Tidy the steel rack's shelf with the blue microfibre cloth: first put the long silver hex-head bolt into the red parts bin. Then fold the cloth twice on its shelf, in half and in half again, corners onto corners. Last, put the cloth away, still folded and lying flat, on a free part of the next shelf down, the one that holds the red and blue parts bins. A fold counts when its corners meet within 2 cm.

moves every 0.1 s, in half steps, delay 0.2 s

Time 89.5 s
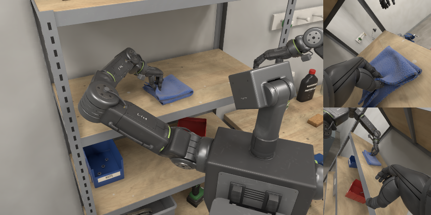C534 R594628497480598508409479537053t512506604i517572605m503572605r490572602l477574592e667627439 L494653516514598510418518445007t512472606i519454607m503450607r488453604l473451595e454613428

Lt500515498i499485497m501487498l502489497
Lt500505499i499494498r502494499l502495498
Lm500496499
L499494496
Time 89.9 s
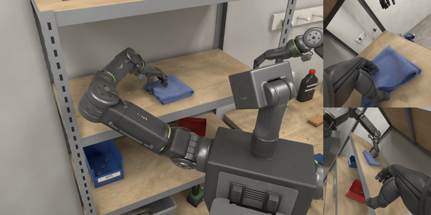C534 R594628497480598508409479537053t512506604i517572605m503572605r490572602l477574592e667627439 L495653516514598510418518445065t512500604i518422606m504424606r489423602l475422591e454613428

L494486492l500498499
L490470487
L489450483
L493438480500502500500
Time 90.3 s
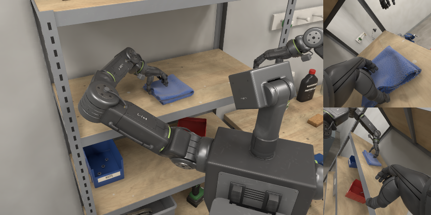C534 R594628497480598508409479537053t512506604i517572605m503572605r490572602l477574592e667627439 L494652516514598510418518445066t512500604i517421605m504421605r490421603l477422591e455613427

L499440483
L503456488
L504476492
hold
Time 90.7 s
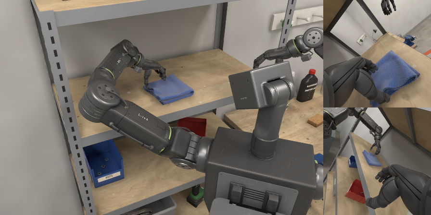C534 R594628497480598508409479537053t512506604i517572605m503572605r490572602l477574592e667627439 L492642513514598510418518445066t512500604i517421605m504421605r490421603l477423591e456611425

hold
hold
hold
L502508496t500496500i500503500m500503500r500501500l500503501
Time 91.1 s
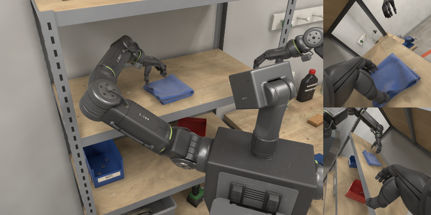C534 R594628497480598508409479537053t512506604i517572605m503572605r490572602l477574592e667627439 L493640513514598510418518446066t512500604i517421605m504421605r490421603l477423591e456610425

L502522499500500497500t500494500i500505500m500505500r500504500l500505501
L502542499504500495500t500494500i500505500m500505500
L500558500502498493500t500495500i500505500m500505500r500504500
L502560499504498495500t500495500i500502500m500501500r500505500l499498499
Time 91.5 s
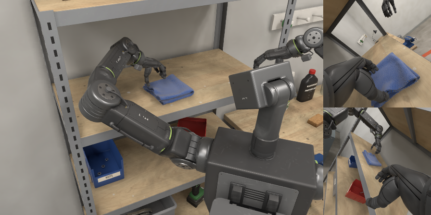C534 R594628497480598508409479537053t512506604i517572605m503572605r490572602l477574592e667627439 L493644513516598511418519446057t512495604i517426605m504426605r490424603l478429593e455612425

L503552498t501488500i500506500m500503500
L506540498t500497500i500502500m500501500
L506528498t500503500m500502500
Li500498500
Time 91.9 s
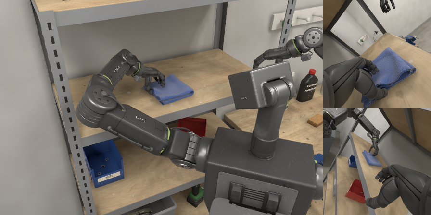C534 R594628497480598508409479537053t512506604i517572605m503572605r490572602l477574592e667627439 L493654514518598512419522445044t513486604i517431605m504429605r490429603l478430593e453615424

hold
Lt500501500
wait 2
L502504496m499500500
L502506496i501499500
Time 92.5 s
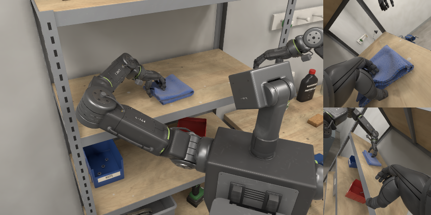C534 R594628497480598508409479537053t512506604i517572605m503572605r490572602l477574592e667627439 L493656514518598512419522445050t513492604i517430605m504429605r490429603l478430593e453616425

hold
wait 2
Lt501497500i500503500m500503500r500503500
Lt501495500i500505500m500505500r500505500l499499499
L504504499i500505500l499499499
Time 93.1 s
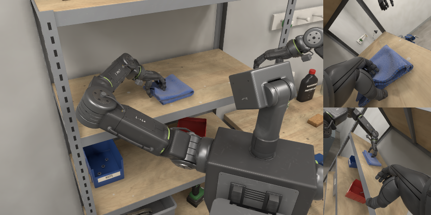C534 R594628497480598508409479537053t512506604i517572605m503572605r490572602l477574592e667627439 L493656513518598512419521445049t512491604i518429605m503430605r490429603l478430593e453616425

L506504501t500495500i500505500m500505500r500505500l499499499
L507504502t500495500i500505500m500505500r500505500l500498498
L507502502t500495500i500505500m500505500r500506500
L506502501i500505500m500505500r500506499l500494498
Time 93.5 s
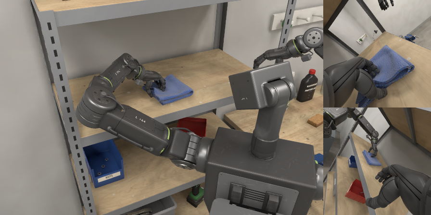C534 R594628497480598508409479537053t512506604i517572605m503572605r490572602l477574592e667627439 L493656514518598512419521445042t512488604i518434605m503434605r490434603l477432593e453616425

L504502499t500496500i500505500m500505500r500506499
L504502499t500496500i500505500m500505500r500506500
L504504499t500496500i500505500m500505500r500505500
L504502499t500496500i500505500m500505500r500505500
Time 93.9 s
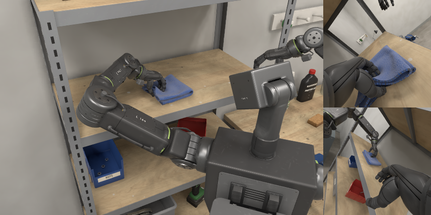C534 R594628497480598508409479537053t512506604i517572605m503572605r490572602l477574592e667627439 L494656514518598512419522445031t513483604i518440605m503440605r490441602l477425591e453616426

L504502499t500496500i500506500m500505500r500506500
L504504499t500496500i500506500m500505500r500506500
L504504499t500496500i500506500m500505500r500506500
L504504499t500496500i500507499m500505500r500507499
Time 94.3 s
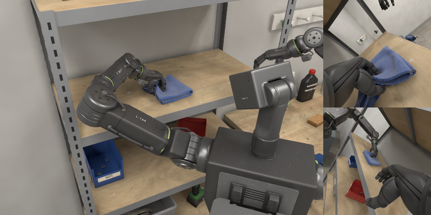C534 R594628497480598508409479537053t512506604i517572605m503572605r490572602l477574592e667627439 L495656515518598512419522445023t513480604i518444606m503444605r489446603l477425591e453616426

Lt500496500i500508499m500505500r500507499
Lt500496500i500507499m500505500r500507499
Lt500495500i500507500m500505500r500506500
Lt500494500i500502500m500506500r500506500
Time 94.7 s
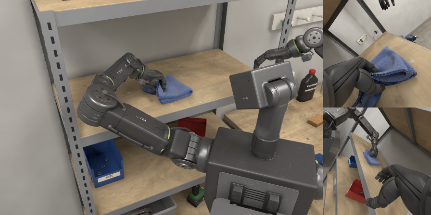C534 R594628497480598508409479537053t512506604i517572605m503572605r490572602l477574592e667627439 L496656515518598513419522445015t513477605i518449606m503449605r489453603l477425591e453616427

Lt500493500i500501499m500506500r500507499
Lt500493498i499507498m501503499r501505499l500501500
L499506498t501484494i499513496m501505497r501504499l500502501
Lt502475490i499518494m501508496
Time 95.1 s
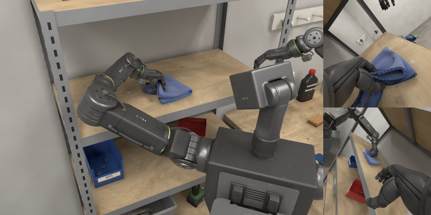C534 R594628497480598508409479537053t512506604i517572605m503572605r490572602l477574592e667627439 L496655515518598513419522445013t513476606i518450606m503452607r489457603l477425591e453616427

Lt502474489i499518493m500508496r500503499
Lt502475490
L499506496l500499500
hold
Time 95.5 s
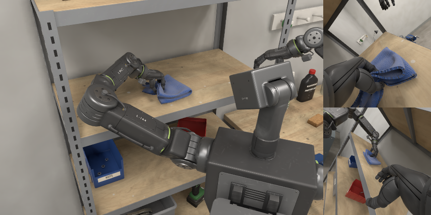C534 R594628497480598508409479537053t512506604i517572605m503572605r490572602l477574592e667627439 L496655515518598513419522445007t514473604i521454606m503453605r489459603l477427592e453616427

L500498497500500500500m501507497
L502492499
L504482499
L508468501498500501500
L512456503
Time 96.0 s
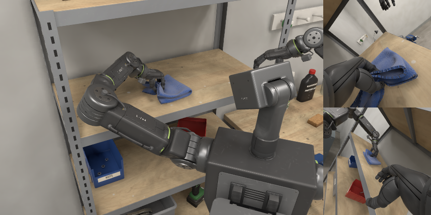C534 R594628497480598508409479537053t512506604i517572605m503572605r490572602l477574592e667627439 L496655516518598513419522445006t514473605i521454606m503453605r489459603l476426592e453615427

L514456502
L513464500
L507478500
hold
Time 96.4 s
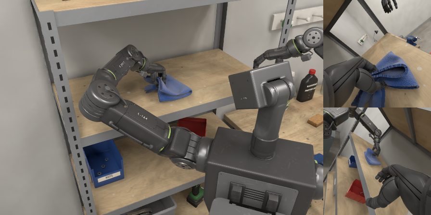C534 R594628497480598508409479537053t512506604i517572605m503572605r490572602l477574592e667627439 L498648517517598512419521445006t514472605i521454606m503453605r489460603l476426592e455612428

hold
hold
hold
L500506493498502501500
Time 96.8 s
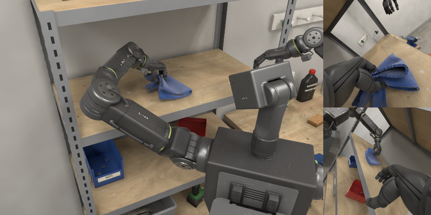C534 R594628497480598508409479537053t512506604i517572605m503572605r490572602l477574592e667627439 L498646517518598512419521445006t514472605i521454606m503453605r489460603l476426592e456612428

L496516491496502505500
L493522490494500509500
L494524492493500510500
L497516492
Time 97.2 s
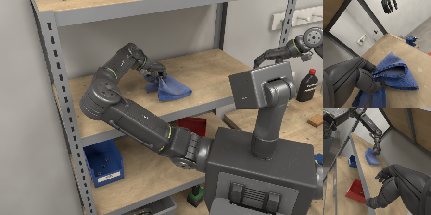C534 R594628497480598508409479537053t512506604i517572605m503572605r490572602l477574592e667627439 L497649516515598510418518445006t514473605i521454606m503453605r489460603l476426592e456611428

hold
hold
hold
hold
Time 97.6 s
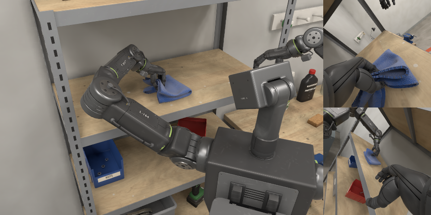C534 R594628497480598508409479537053t512506604i517572605m503572605r490572602l477574592e667627439 L496651516512599508418514445006t514473605i521455606m503453605r489460603l476426592e456611429

L502502496500500503500
L500508497
L499514496498500504500
L499518496499500506500
L500518493499500506500
L501514494498500504500
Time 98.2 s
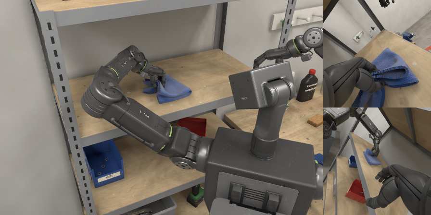C534 R594628497480598508409479537053t512506604i517572605m503572605r490572602l477574592e667627439 L496653516510599507418512445006t514473605i521455606m503454605r489460603l476426592e457610429

hold
L502506496
hold
hold
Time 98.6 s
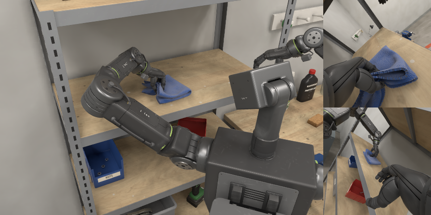C534 R594628497480598508409479537053t512506604i517572605m503572605r490572602l477574592e667627439 L496655515508599506418510444006t514473605i521455606m503454605r489460603l476426592e457610429

hold
L499504496t501479491i496511495m500504498r500498500
Lt499494497i497499499m500493500r498486502l500498499
L498504494t498512500i498482501m500485501r498477501l501501500
L496502495t499519500i500477499m501482500r500473500l501502500
L496502495t500521500i498476498m501483500r502476498l501500500
L496502495t500511500i498481498m501483499r502487498
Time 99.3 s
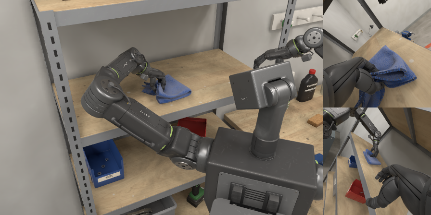C534 R594628497480598508409479537053t512506604i517572605m503572605r490572602l477574592e667627439 L495655515508599506418511444020t513478604i519446606m503444605r488445604l476428593e457610429

L498502494i497487498m500487499r502490497
L498500491m500491499l499497499
L498500491t500499500i499498500m500495500r501497499l499498499
L497498492i500501501m500498501r499503501
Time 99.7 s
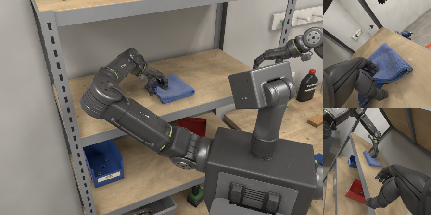C534 R594628497480598508409479537053t512506604i517572605m503572605r490572602l477574592e667627439 L494655515509599506418510444056t512493605i516423604m504425604r490425601l477428592e457610428

Li501503501m500501501r499505502
L496498495i501505501m500503501r499505502l500498499
L497500492i501506501m500504501
L497500492i501506501m500504501
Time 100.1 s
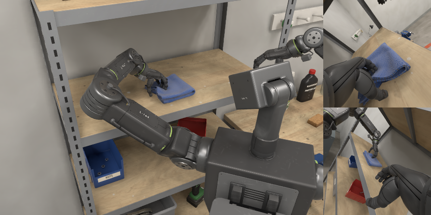C534 R594628497480598508409479537053t512506604i517572605m503572605r490572602l477574592e667627439 L493655514509599506418510444057t512492604i517423604m504423605r490427602l477429593e456610428

L497500492i501505500m500504500
L495500494i501505500r500501500
Lm500503500
Lm500503500
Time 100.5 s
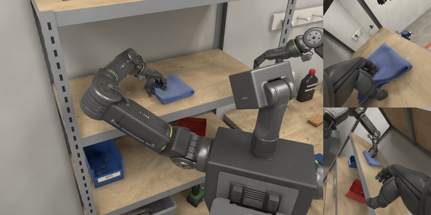C534 R594628497480598508409479537053t512506604i517572605m503572605r490572602l477574592e667627439 L493655513509599506418511444052t512492604i518428605m504427605r490429602l478429593e456611427

hold
Li500502501
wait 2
L501494494502498496500t500495500i500505500m500505500r500504500l499500499
L499488496506498491500t501490500m500503500r500505500l499504499
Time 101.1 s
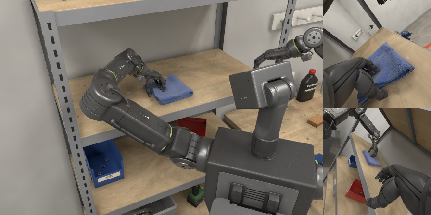C534 R594628497480598508409479537053t512506604i517572605m503572605r490572602l477574592e667627439 L492655513509599506418511444050t512492604i518430606m504429605r490429602l478429593e456611427

L497488492507498490500t500498500i500500499r500502500l499497499
L494490492507500490500t500498500i500503500m500501500r500503500l500501498
L494498492505500494500t500492499i500507499m500504500r500506500l500506499
L497502492t501485497i499510499m500505499
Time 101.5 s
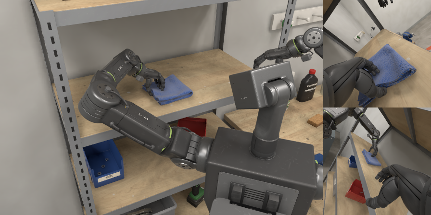C534 R594628497480598508409479537053t512506604i517572605m503572605r490572602l477574592e667627439 L492654513513599509419516444042t513486605i518433605m504432605r490433602l477430592e454613424

L501506494t501489498m500505499r500505500l500506500
L502508496t500496500i500504500m500504500r500505500l500505500
L502508496t499502501r500505500l500505500
L499508496m500503500r500505500l500504500
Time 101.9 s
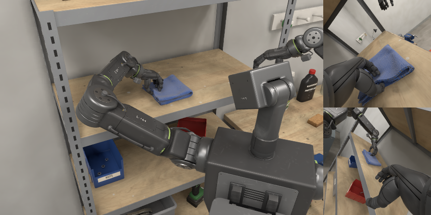C534 R594628497480598508409479537053t512506604i517572605m503572605r490572602l477574592e667627439 L491655512516598511419519444023t514474603i517442605m504437604r490440602l477438592e454614424

Ll500504500
Lt500502500r500503500
hold
hold
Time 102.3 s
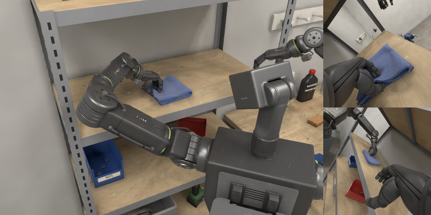C534 R594628497480598508409479537053t512506604i517572605m503572605r490572602l477574592e667627439 L491656512516598511419519444023t513477604i518443605m504439605r490445603l477444592e453615423

L500498497491500512500t500502500
L500496497486502521500t500504501i500498501m500499501r500498500l500497500
L499498496486502521500t500507501i500494501m500496501r500492500l500492500
L498500494t500509501i500492500m500494500r500489499l500488500
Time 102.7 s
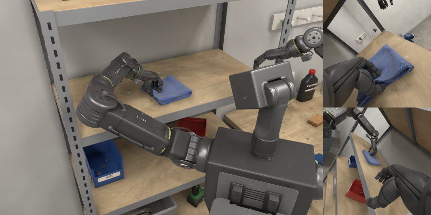C534 R594628497480598508409479537053t512506604i517572605m503572605r490572602l477574592e667627439 L491655512513599509418515444025t513478603i518443605m504440605r490445603l477444592e455612425

L497502492i500492500r500490499
L494502492i500492500m500496500r500491500l500494500
L495502494502500499500i500494500r500494500
L498502494502500496500i500495500r500495500
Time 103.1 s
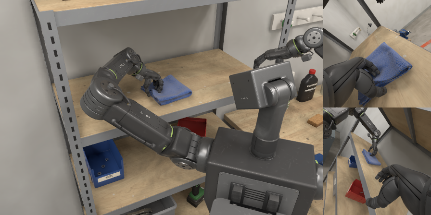C534 R594628497480598508409479537053t512506604i517572605m503572605r490572602l477574592e667627439 L490655512506600504417507444040t513487605i517436605m504434605r490435602l476433592e457610426

L499504496506500491500i500496500m499500500
L499506496508500487500m499501500r500499500
L499506496511500484500
L499506496509500486500m500502500r500501500
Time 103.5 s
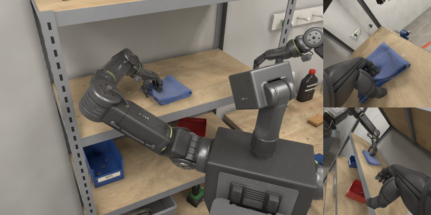C534 R594628497480598508409479537053t512506604i517572605m503572605r490572602l477574592e667627439 L489655511508600505418510444044t513488605i517432605m503431605r490430602l476431592e456611425

Li501499500
Lm500503500r500502500
L503502498502500499500
Li500501500r500502500
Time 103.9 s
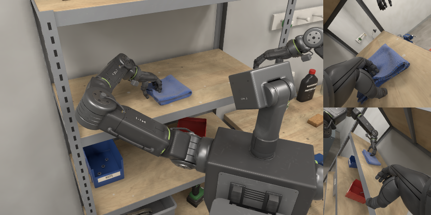C534 R594628497480598508409479537053t512506604i517572605m503572605r490572602l477574592e667627439 L489656511516598511419520445044t513488605i517431605m503431605r490430602l476431592e453616422

Lm500503500
hold
L503504498t500495500i500505500m500506500r500505500l501504500
L504504499
L506502501i500505500m500505500r500505500l500504500
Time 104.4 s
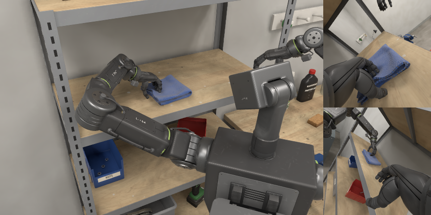C534 R594628497480598508409479537053t512506604i517572605m503572605r490572602l477574592e667627439 L489656511517598511419520445043t513489605i518432605m503433605r490432602l476431592e453616422

L507502502t500496500i500504500m500505500r500505500l500504500
L507502502t500496500i500504500m500505500r500505500l500504500
L507502500t500496500i500504500m500505500r500505500l500504500
L506502501t500495500i500504500m500505500r500505500l500504500
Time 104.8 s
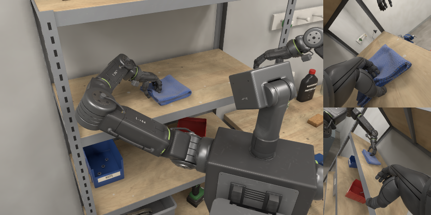C534 R594628497480598508409479537053t512506604i517572605m503572605r490572602l477574592e667627439 L490656512517598512419521445032t513484605i518438605m503439605r490439602l477437592e453616423

L506504501t500495500i500504500m500505500r500505500l500504500
L506504501t500495500i500504500m500505500r500505500l500505500
L506504501t500495500i500504500m500505500r500505500l500505500
L506502501t500495500i500504500m500505500r500505500l500506500
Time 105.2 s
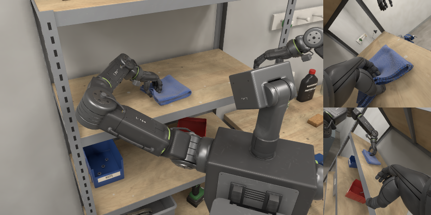C534 R594628497480598508409479537053t512506604i517572605m503572605r490572602l477574592e667627439 L491656512517598512419521445023t513479605i518443605m503444605r490444602l477442592e453616423

L506504501t500495500i500504500m500506500r500505500l500506500
L506504501t500494500i500504501m500506500r500506500l500506500
L506504501t500494499i500504500m500506499r500506500l500506500
L506504501t500493499i500506500m500501499r500506499l500506500
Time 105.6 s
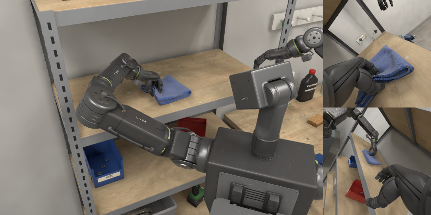C534 R594628497480598508409479537053t512506604i517572605m503572605r490572602l477574592e667627439 L492656513517598512419521445014t513474605i518447605m503448606r490449603l476449592e453615424

Lt500495499i500507499r500507499l501506500
Lt500497499r500506499l501506500
Lt500492498i500504499m500501500r500502500l500502500
Lt501483494i499508497m500503499l500498499
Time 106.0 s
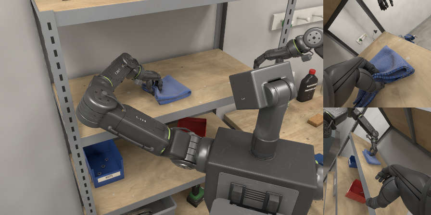C534 R594628497480598508409479537053t512506604i517572605m503572605r490572602l477574592e667627439 L493656513517598512419521445011t513474606i518451606m503450605r489455603l477456592e453615425

Lt503474490i499513495m500505498
Lt503472489i499514494m501506498
Lt503474489
hold
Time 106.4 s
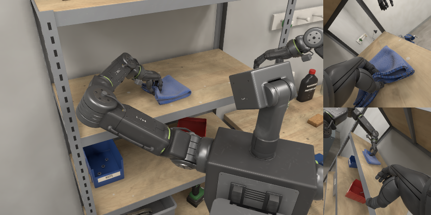C534 R594628497480598508409479537053t512506604i517572605m503572605r490572602l477574592e667627439 L493656513517598512419521445008t512471605i517451606m503450605r489456603l477456591e453615425

Li499515494r500502499
L502496499500500500500
L506484501
L511470504
L515458506
